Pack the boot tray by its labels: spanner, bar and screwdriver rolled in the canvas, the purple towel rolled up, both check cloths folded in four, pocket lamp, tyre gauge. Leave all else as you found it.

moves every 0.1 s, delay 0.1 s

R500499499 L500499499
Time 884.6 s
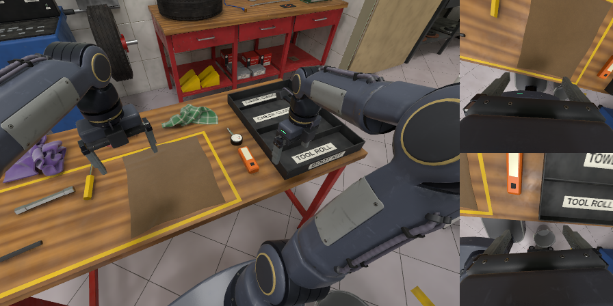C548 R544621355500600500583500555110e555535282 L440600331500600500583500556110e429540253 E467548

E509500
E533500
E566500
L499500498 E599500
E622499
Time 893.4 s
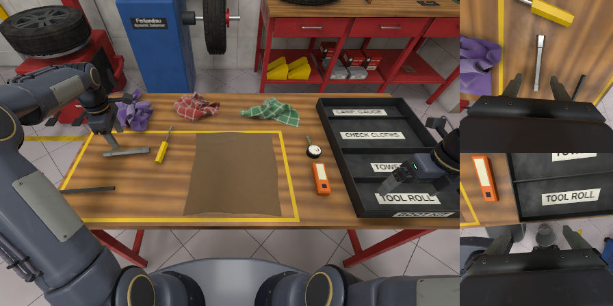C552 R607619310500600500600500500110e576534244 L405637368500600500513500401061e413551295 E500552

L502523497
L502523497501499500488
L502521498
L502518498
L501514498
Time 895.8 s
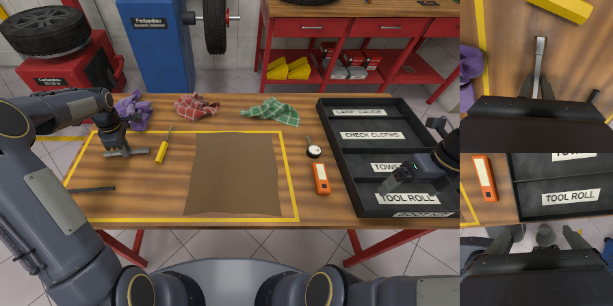C552 R607619310500600500600500500110e576534244 L406653367500600500513500401018e412555299 E500552

L503470498
L508467497
L517474494500501500500
L526485490
L535494488500501500500
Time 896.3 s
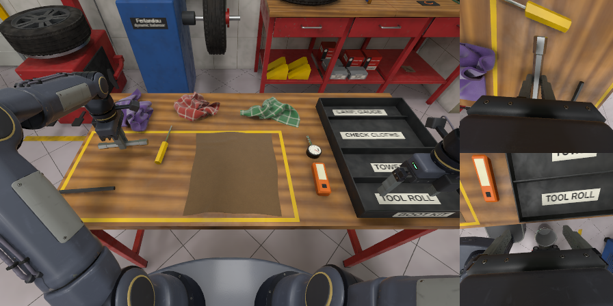C552 R607619310500600500600500500110e576534244 L410639365500600500513500401018e414549293 E500552

L538498488500502500500
L539498487
L540498486500501499500
L539498486500502499500
L538499486
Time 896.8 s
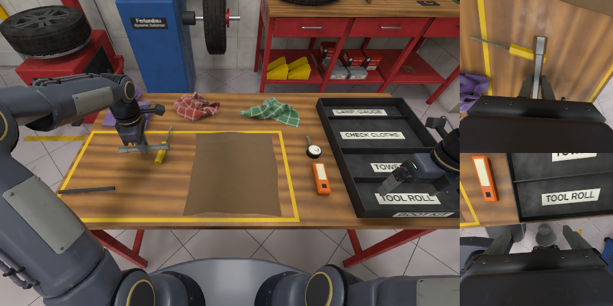C552 R607619310500600500600500500110e576534244 L431638359500600500511500401018e420544289 E500552

L538500486500501500500
L538500486500502500500
L538499485
L538499485500502499500
L539499485
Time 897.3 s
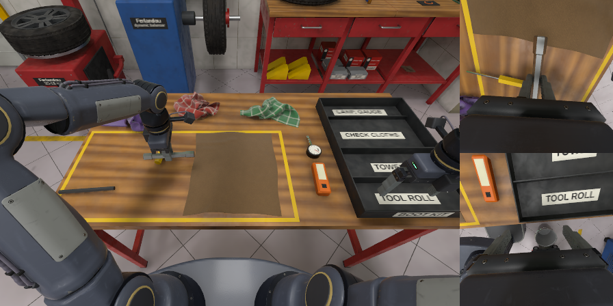C552 R607619310500600500600500500110e576534244 L452638351500600500508500400018e425541288 E500552

L539500486500501500500
L540500487500502500500
L540499487
L538499486500501499500
L539500486499502499500
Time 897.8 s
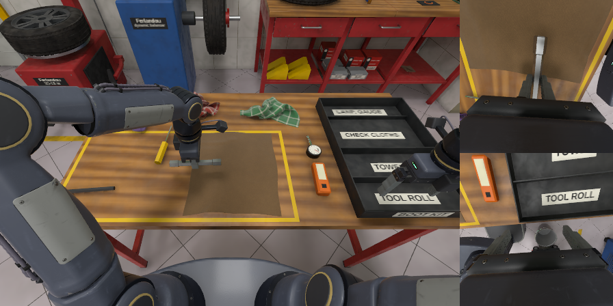C552 R607620310500600500600500500110e576534244 L474638344500600500505500400018e432541290 E500552

L540500486
L539501486500501500500
L536502487501502500500
L531506488
L520514491
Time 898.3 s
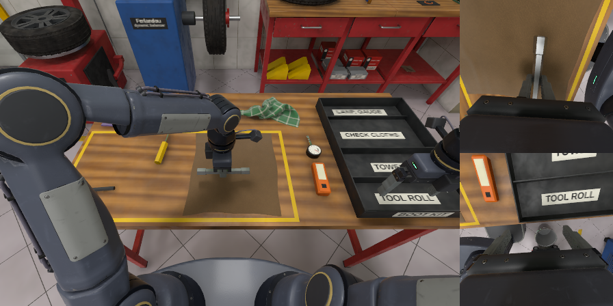C552 R607620310500600500600500500110e575534244 L496639337500600500502500400018e443541294 E500552

L509521495
L501520498
L499516498
L498510498
L499507499
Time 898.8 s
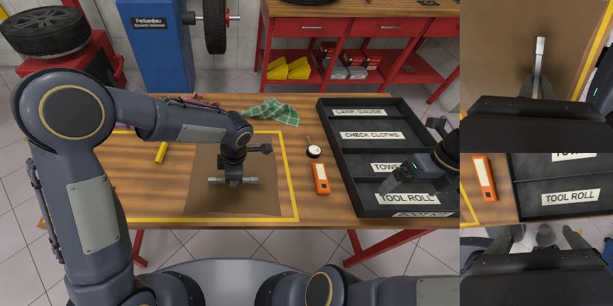C552 R607620310500600500600500500110e575534244 L502649335500600500501500400018e449544299 E500552

L499506500
L500505500
L499503499
hold
L499499499
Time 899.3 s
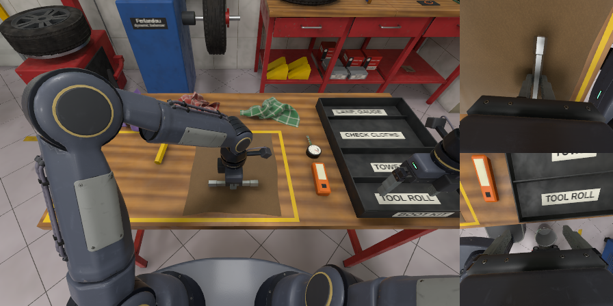C552 R607620310500600500600500500110e575534244 L502652335500600500501500400018e450545301 E500552

hold
L500499499500500500527
hold
hold
hold
hold
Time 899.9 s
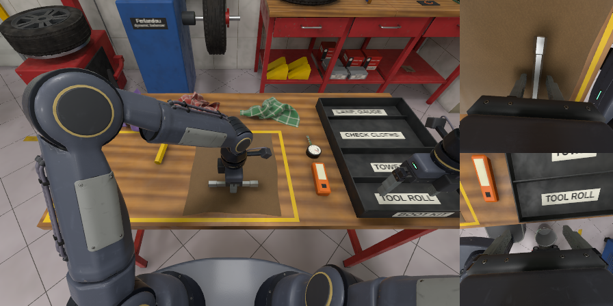C552 R607620310500600500600500500110e575534244 L502652334500600500501500400041e450545301 E500552

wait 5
L498500499
hold
hold
hold
L500489499
L500478499
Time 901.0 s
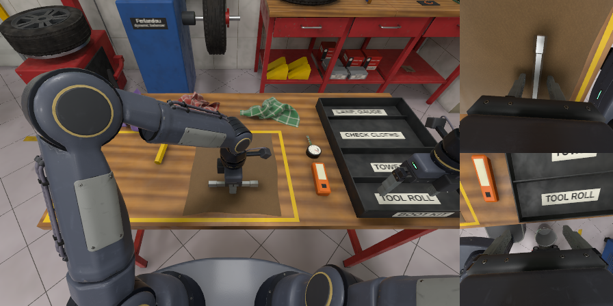C552 R607620310500600500600500500110e575534244 L501652334500600500501500400045e450545301 E500552

L498470500
L495469501
L488475504500494500500
L482486508500487500505
L479494510500485500500
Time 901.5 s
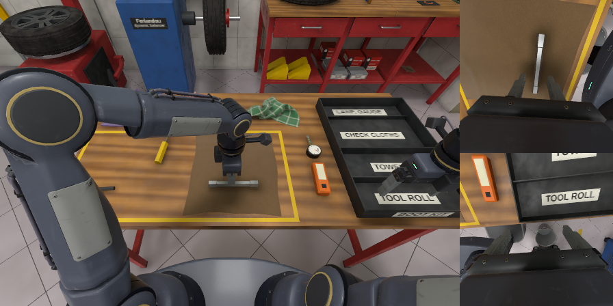C552 R607620310500600500600500500110e575534244 L500639335500600500502500400045e445541294 E500552

L477497511500484500500
L475498512500484500500
L474498512500484500500
L474499512500484500500
L474499512500484500500
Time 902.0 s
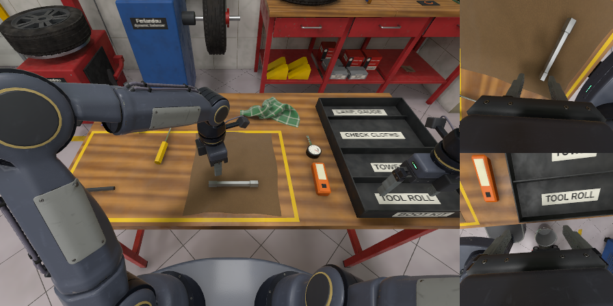C552 R607620310500600500600500500110e576534244 L486637342500600500534500406050e440540292 E500552

L474499512500484500500
L474499512500484500500
L476500512500484500500
L476499512500484500500
L476499512500484500500
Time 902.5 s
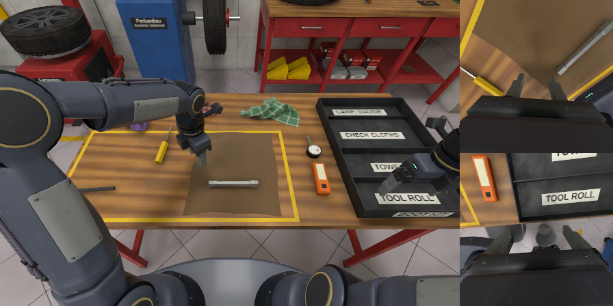C552 R607620310500600500600500500110e576534244 L474636348501600500559499419050e436540291 E500552

L476499512500484500505
L475499511500484500500
L475500511500484501500
L475500511501485501500
L474500511501485500500
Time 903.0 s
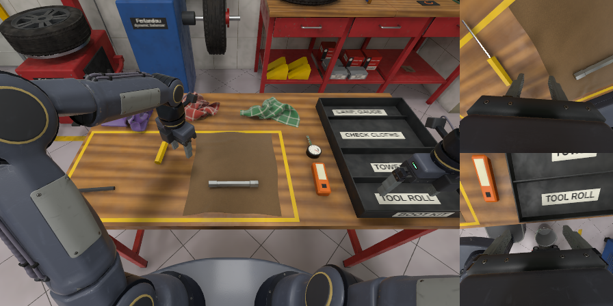C552 R607619310500600500600500500110e576534244 L459636356500600499583499444055e433541292 E500552

L474498512500484500500
L476498512500484500500
L476498512500484500500
L476498511500484500500
L478499510500486500500
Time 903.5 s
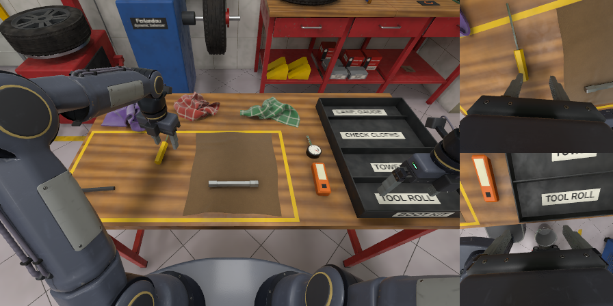C552 R607620310500600500600500500110e576534244 L447636362500600500595500468055e431543294 E500552

L480499509500488500500
L485499507500491500500
L491500505501494500500
L496500502
L498499500500499500500
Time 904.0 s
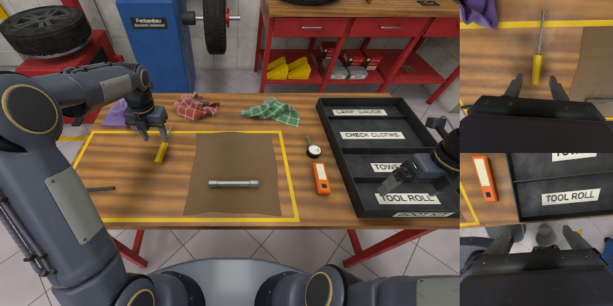C552 R607619310500600500600500500110e576534244 L437636367501600500600499491055e430545296 E500552

hold
hold
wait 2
L501499499
hold
hold
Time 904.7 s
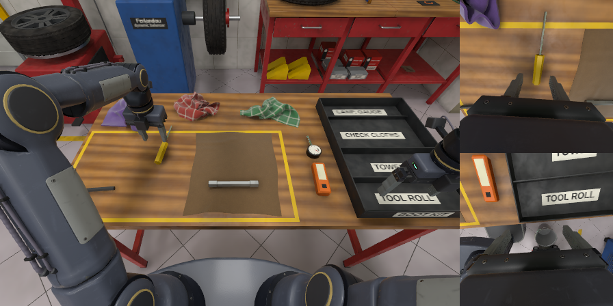C552 R607619310500600500600500500110e576534244 L437636368501600500600499492055e430545297 E500552

hold
L500506500500500500503
L501514501500500500497
L502522504500501500500
L503527506501501500496
L503527506501501500506
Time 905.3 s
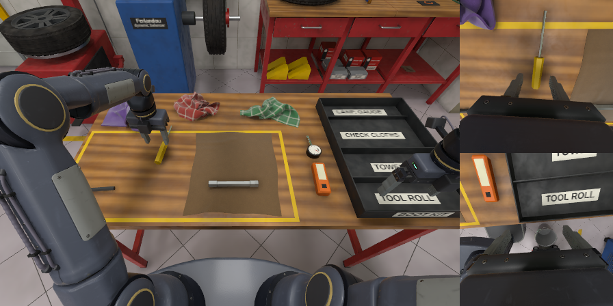C552 R607619310500600500600500500110e576534244 L437641369501600499600499491055e430547300 E500552

L502523504
L501517502500501500500
L501512501
hold
L500501499
